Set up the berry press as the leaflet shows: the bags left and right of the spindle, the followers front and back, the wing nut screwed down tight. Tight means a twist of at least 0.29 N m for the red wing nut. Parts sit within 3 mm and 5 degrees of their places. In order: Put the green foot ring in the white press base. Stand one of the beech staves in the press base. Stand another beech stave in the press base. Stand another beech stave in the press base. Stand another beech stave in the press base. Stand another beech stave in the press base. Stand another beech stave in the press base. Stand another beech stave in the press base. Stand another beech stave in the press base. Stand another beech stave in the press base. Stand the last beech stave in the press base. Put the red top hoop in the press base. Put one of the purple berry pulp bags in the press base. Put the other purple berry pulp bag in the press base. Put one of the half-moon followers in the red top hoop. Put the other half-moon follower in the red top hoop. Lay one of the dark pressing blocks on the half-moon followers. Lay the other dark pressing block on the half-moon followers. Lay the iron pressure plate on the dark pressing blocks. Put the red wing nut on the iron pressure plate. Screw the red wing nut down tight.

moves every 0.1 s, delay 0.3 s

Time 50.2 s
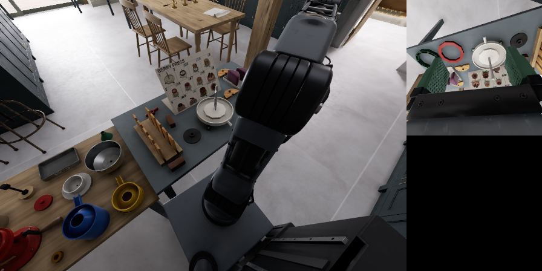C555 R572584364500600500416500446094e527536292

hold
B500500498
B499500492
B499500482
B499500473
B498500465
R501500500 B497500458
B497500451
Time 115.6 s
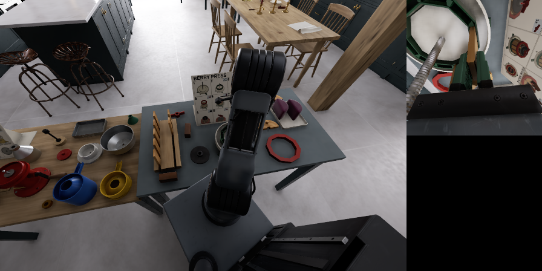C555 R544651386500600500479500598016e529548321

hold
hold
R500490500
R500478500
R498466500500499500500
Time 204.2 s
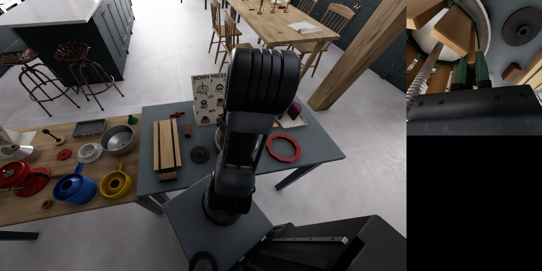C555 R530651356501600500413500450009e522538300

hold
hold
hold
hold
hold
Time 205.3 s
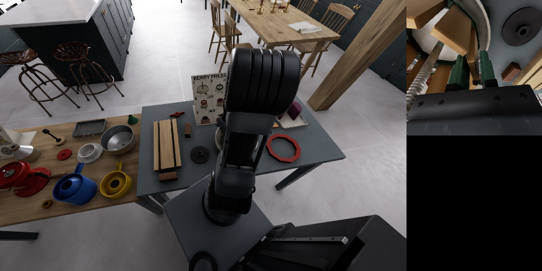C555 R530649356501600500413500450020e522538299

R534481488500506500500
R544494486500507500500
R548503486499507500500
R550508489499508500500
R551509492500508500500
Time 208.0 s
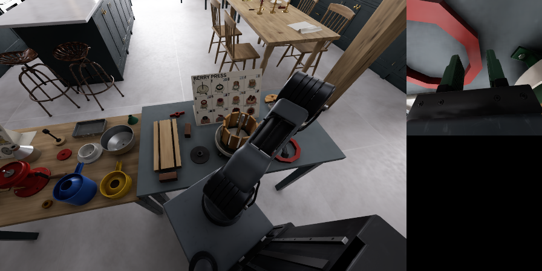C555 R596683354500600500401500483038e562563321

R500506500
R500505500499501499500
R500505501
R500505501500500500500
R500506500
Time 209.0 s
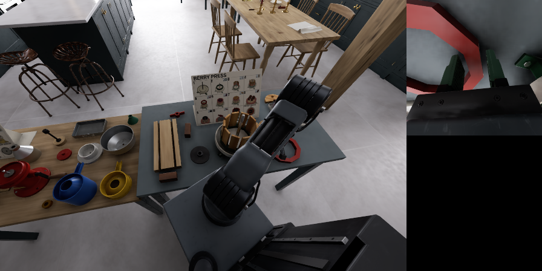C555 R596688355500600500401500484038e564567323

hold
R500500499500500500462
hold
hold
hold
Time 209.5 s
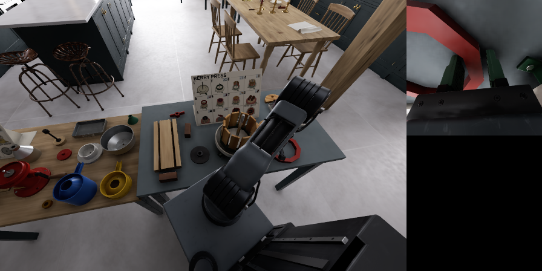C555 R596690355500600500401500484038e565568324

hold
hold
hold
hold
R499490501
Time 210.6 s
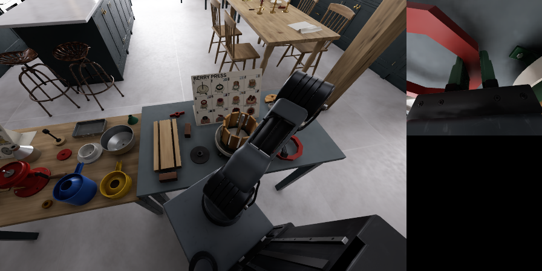C555 R595680354500600500401500484021e561563321

R480451501500497500500
R479452500500497499500
R479453500500497499500
R476455501500496500500
R471457502500495500500
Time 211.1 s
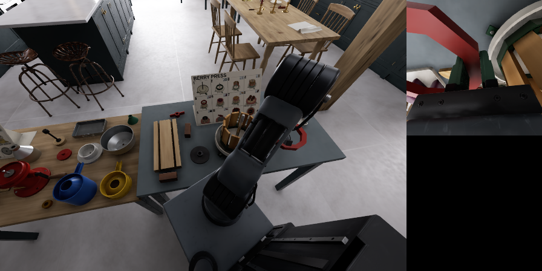C555 R586654355500600500402500479021e547547310

R466462501500494500500
R463465501500494500500
R460469501500494500500
R458472502501493500500
R454479502501493500500
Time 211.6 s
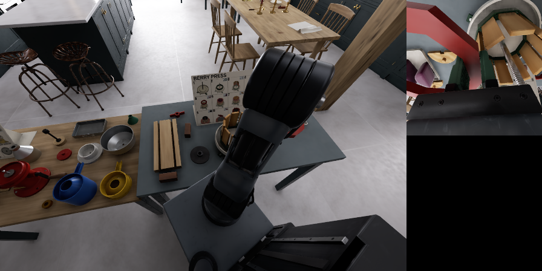C555 R570631355500600500405500470021e531538296

R451490501500492500500
R452505501500492500500
R457518501500493500500
R467529501500495500500
R476534502501497500500
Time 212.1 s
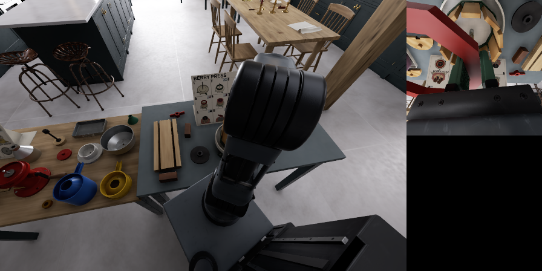C555 R545621356500600500410500457021e521535284

R486530502501498500500
R492523501
R496514500
R498508500
R499503500
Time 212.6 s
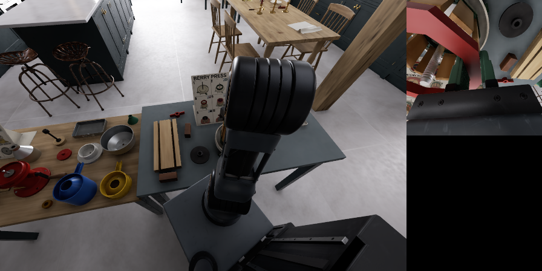C555 R531637356499600499413499451021e521536289

R499500500500499499500
R500499500
R501499500501500499500
hold
R500499500
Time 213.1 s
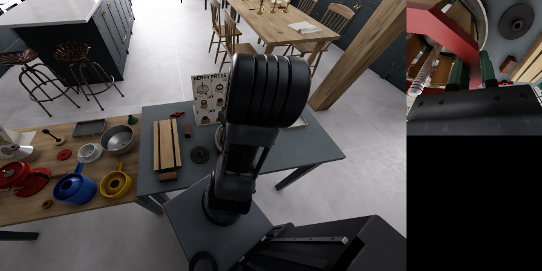C555 R530640357499600499413499450021e521536292

hold
R500501500501500498500
R500503499
R499504499
R500505500
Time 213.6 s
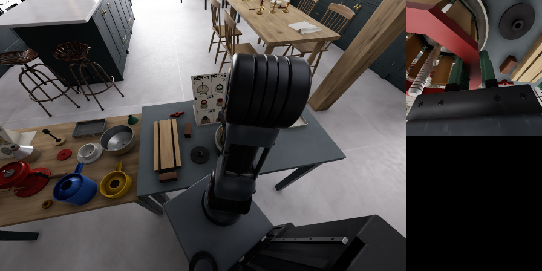C555 R530640357500600500413500450021e521536292

R500505500
R500505500
R500504500
R500504500
R501504500
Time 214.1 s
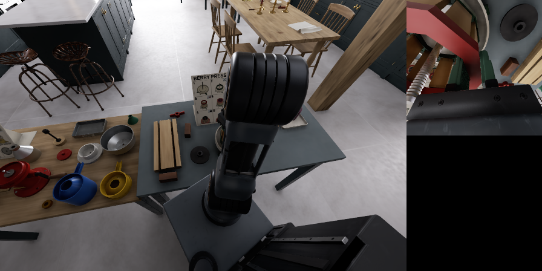C555 R530643356501600500413501450021e521536294

R501504500
R500504500
R500505500
R500505500
R500504501
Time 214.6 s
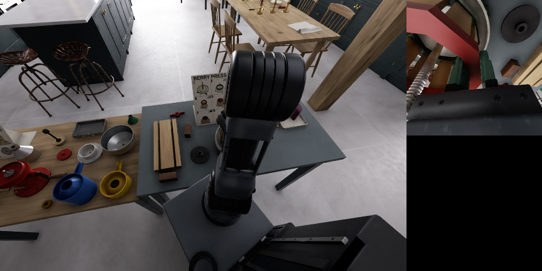C555 R530646356501600500413501450021e521537296

hold
hold
R500501500500500500514
R500501500500500500509
hold
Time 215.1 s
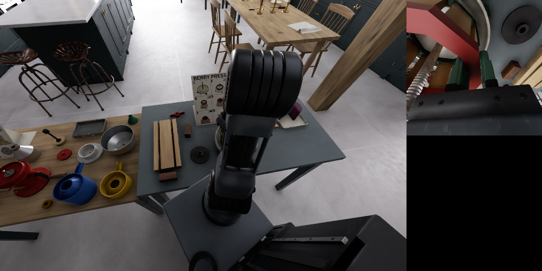C555 R530648357501600500413501450021e522537298

hold
hold
hold
hold
hold
R500492500
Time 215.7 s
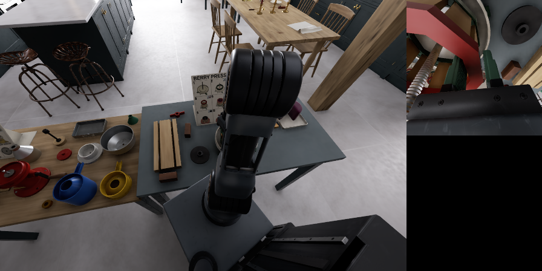C555 R530649356501600500413501450030e522537298

R500484500
R500481500
R501484500
R501489500
R500493500
hold
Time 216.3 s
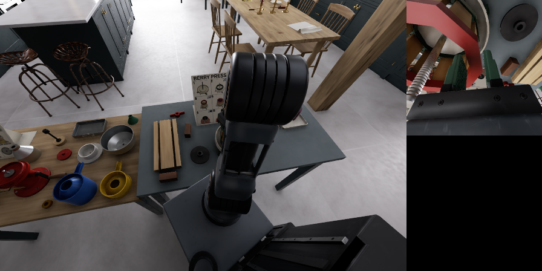C555 R530642356501600500413501450030e521536294

R500499500
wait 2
B500500502
B500500510
B500500521
R499500500 B500500533
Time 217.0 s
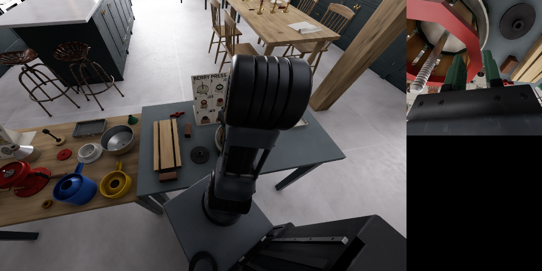C555 R530639356501600500413501450030e521536291

B500500542
B500500551
B500500558
B500500565
B500500571
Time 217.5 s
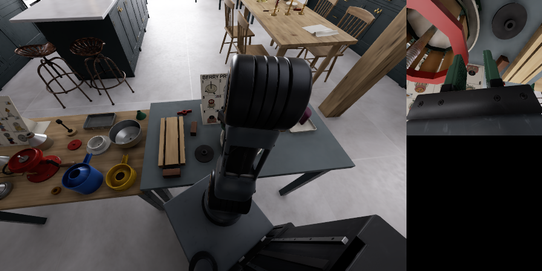C555 R530640356501600500413501450030e521536291

R499500500 B500500575
B500500577
B500500579
B500500579
B500500576
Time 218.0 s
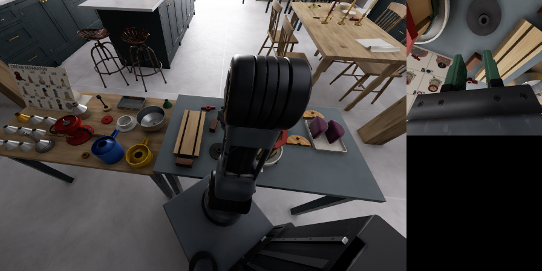C555 R530640356501600500413501450030e521536291

B500500571
B500500567
B500500561
B500500553
R501500500 B500500543
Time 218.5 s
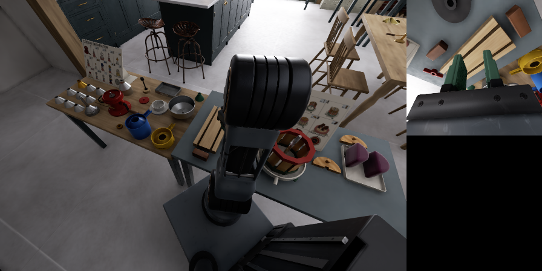C555 R530640356501600500413501450030e521536291

B500500534
B501500524
B501500513
R501500500 B498500504
B492500499
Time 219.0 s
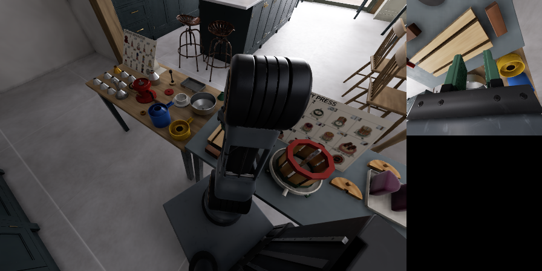C555 R530640356501600500413501450030e521536291

B484500499
B476500499
B468500499
B460500499
B452500499
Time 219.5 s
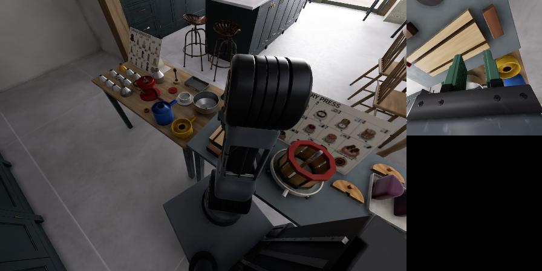C555 R530640356501600500413501450030e521536291

B446500500
B441500500
B438500500
B433500500
B432500500
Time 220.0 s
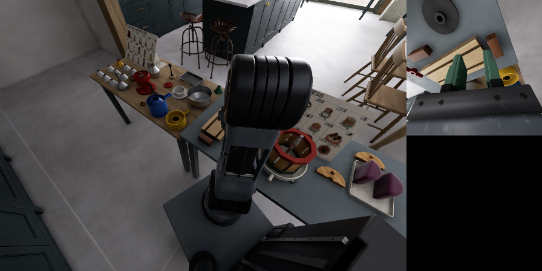C555 R530640356501600500413501450030e521536291

B430500500
B431500500
B433500500
B435500499
B439500499
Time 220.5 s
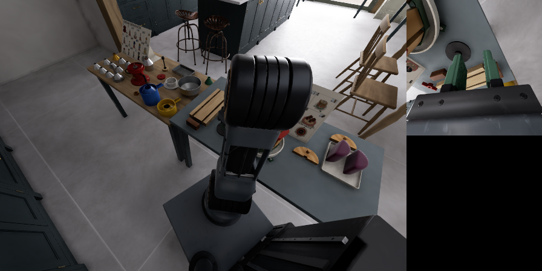C555 R530640356501600500413501450030e521536291

B444500500
B449500500
B456500500
B463500500
B471500500
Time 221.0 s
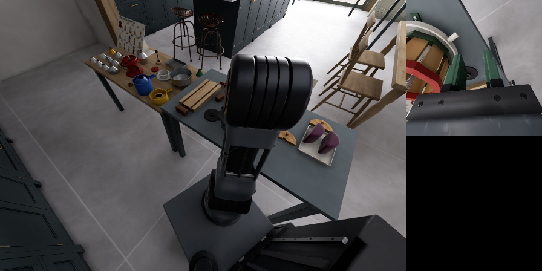C555 R530640356501600500413501450030e521536291

B480500500
B489500500
B496500498
B499500489
B500500474
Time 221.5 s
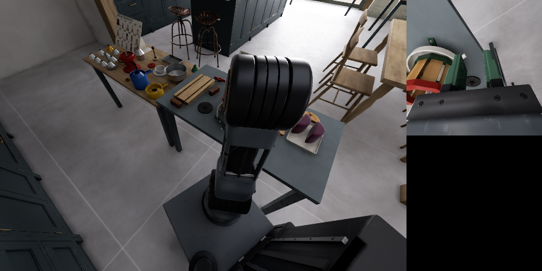C555 R530639356501600501413501450030e521536292

B501500457
B501500445
B500500436
R501500500 B500500432
B500500430
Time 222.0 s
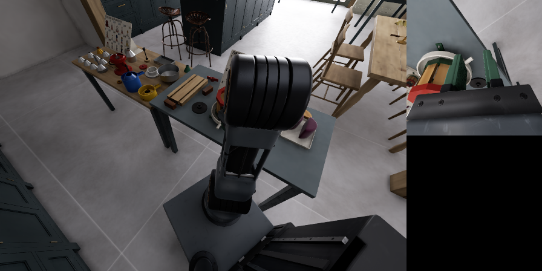C555 R530640356501600500413501450030e521536291

B500500433
B500500439
B500500449
B500500461
B500500476
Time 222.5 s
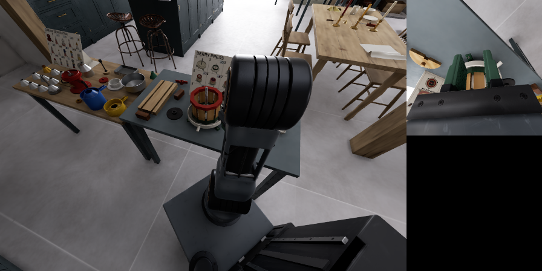C555 R530640356501600500413501450030e521536291

B500500490
R499500500 B503500491
B509500480
B515500464
R500500501 B519499451
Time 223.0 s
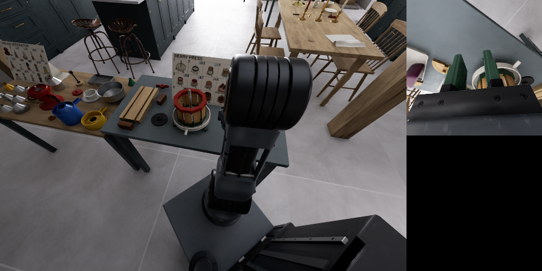C555 R530640356501600500413501450030e521536291

B523499440
R501500500 B526498434
B529498429
B529498428
B528498430
